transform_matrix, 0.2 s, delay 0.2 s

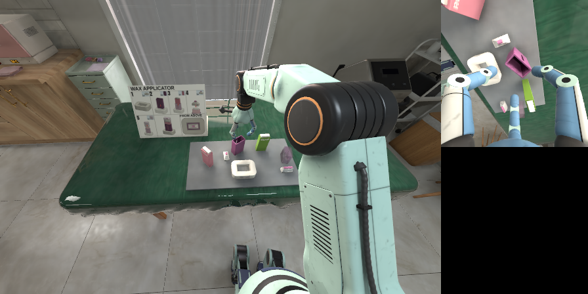R 544 191 947, 0 0 -100, 82 -58 0, 68, tips 0 -42 147, 36 21 147, -36 21 147. Base. Camera 49 220 1464, 60 8 -79, 13 -99 0
matrix: 0.578 0.816 0.000 0.544 0.816 -0.578 0.003 0.191 0.002 -0.001 -1.000 0.947; gripper: 0.068; thumb: 0.000 -0.042 0.147; index: 0.036 0.021 0.147; middle: -0.036 0.021 0.147
base: 0.000 0.000 0.000

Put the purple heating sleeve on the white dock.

matrix: 0.706 0.708 -0.001 0.545 0.708 -0.706 0.001 0.193 0.000 -0.001 -1.000 0.925
